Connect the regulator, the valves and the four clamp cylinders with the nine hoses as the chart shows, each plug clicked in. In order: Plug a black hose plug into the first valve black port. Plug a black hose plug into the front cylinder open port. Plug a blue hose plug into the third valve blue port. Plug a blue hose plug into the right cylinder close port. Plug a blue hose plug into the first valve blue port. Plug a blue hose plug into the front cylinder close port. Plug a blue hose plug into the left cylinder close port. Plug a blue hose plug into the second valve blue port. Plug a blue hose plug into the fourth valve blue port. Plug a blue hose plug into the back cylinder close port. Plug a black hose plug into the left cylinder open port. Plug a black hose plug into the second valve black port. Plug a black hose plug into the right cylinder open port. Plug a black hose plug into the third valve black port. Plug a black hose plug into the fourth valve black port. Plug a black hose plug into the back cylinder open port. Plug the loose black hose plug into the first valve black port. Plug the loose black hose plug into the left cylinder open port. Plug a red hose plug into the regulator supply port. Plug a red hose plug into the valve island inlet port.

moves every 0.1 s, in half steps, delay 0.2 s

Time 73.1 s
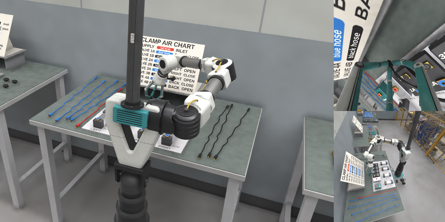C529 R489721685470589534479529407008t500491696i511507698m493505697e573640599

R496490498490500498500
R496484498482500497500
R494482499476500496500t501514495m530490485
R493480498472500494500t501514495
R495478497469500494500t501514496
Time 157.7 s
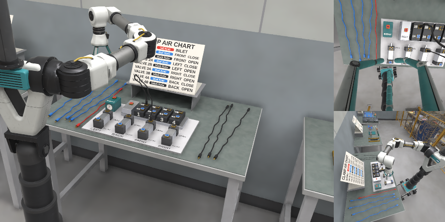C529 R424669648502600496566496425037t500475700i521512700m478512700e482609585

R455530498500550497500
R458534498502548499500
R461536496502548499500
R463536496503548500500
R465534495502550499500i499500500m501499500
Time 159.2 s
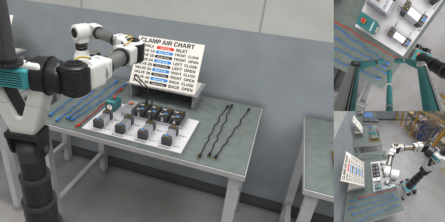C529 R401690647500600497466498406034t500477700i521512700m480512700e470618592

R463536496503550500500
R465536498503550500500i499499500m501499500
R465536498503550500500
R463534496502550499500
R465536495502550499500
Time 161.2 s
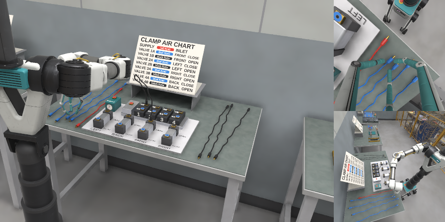C529 R382728644500600499402500518031t500478700i519511700m481511699e455640595

hold
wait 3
R496498498
hold
hold
R496504498
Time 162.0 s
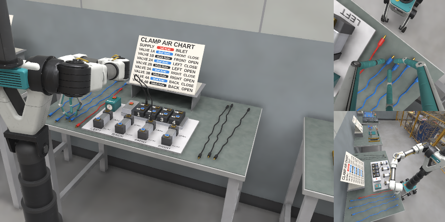C529 R382730644500600500403500524031t500478700i519511700m481511699e454641595

R496510498
R496520498
R495526497
R495532497
R494532499
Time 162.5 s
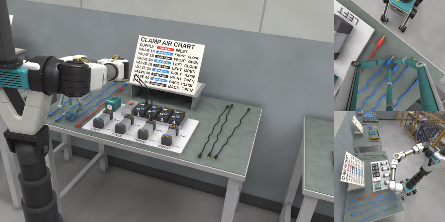C529 R381732644500600500403500524031t500478700i519511700m481511699e453642595

R496528501
R496522501
hold
R499506498
R499500498
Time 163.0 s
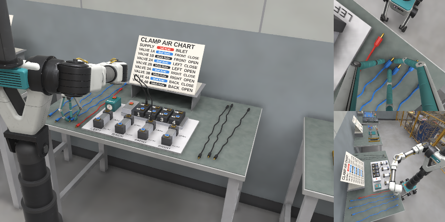C529 R381739644500600500403500524031t500478700i519511700m481511699e451645594

Rt500504500i497498500m502498500
Rt500506498i494496498m506496498
Rt500517494i480488492m519488492
Rt500525490i469482486m530482486
Rt500519494i479487491m520488492
Rt500509498i497494499m501494500
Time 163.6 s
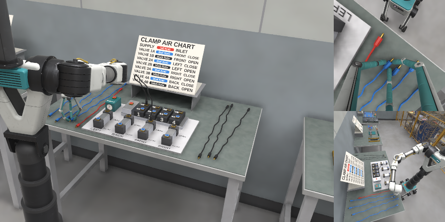C529 R381739644500600500403500524014t500485698i511507697m489506697e451646594

Rt500507498i502497501m498495501
Rt500513496i494492497m507490497
Rt500515494i491490495m510488494
Rt500518494i488488494m512486494
Rt500517494i490489495m511486494
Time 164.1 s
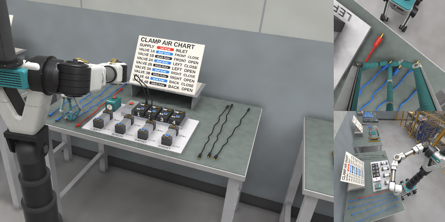C529 R381739644500600500403500524006t500487697i505505696m494506696e451646594

Ri491490496m510486495
Rt500516495i492490496m509486495
Ri494490496m508486495
Rt500515495i495491497m506487496
R496498495t500512496i497493498m504489497
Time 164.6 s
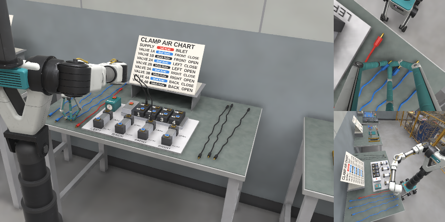C529 R381739644500600500403500524004t500488698i504503697m495505697e451646594

R495496491i499494498m502489497
R492494478t500511497i500495499m502490498
R486492460t500512496i501495499m501490498
R479492440t500514495i501495500m501491498
R473494422t500513496i502495500
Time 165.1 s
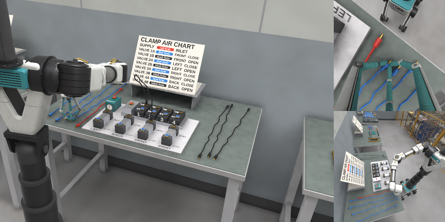C529 R380739643500600500403500524005t500487698i505503697m494504697e452646594

R468498413e516502497
R464502405t500512496i501494499e510504497
R462502402
R462500399e503530487
R465500397498498501500e504590461
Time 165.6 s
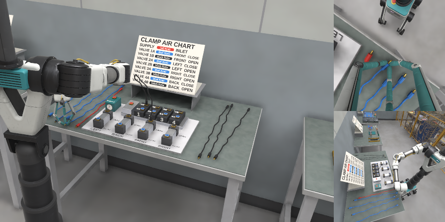C529 R375738629500600500403500524005t500487698i506503697m494504697e455646593

R467500398e501640435
R473500409498500501500e491650422
R478498425t500514495i500493499m503489497e482624430
R483498447t500515495i500492499e481584448
R488498469t500514495
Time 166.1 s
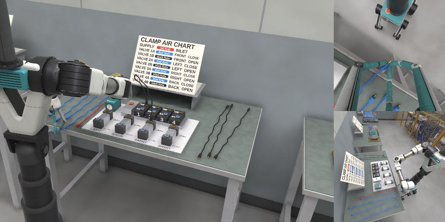C529 R368739608499600499403499523005t500487698i505503697m494504697e455664585

Rt500513495
hold
Ri501494499
hold
R499500498502500499500t500510497i500495499m502493498
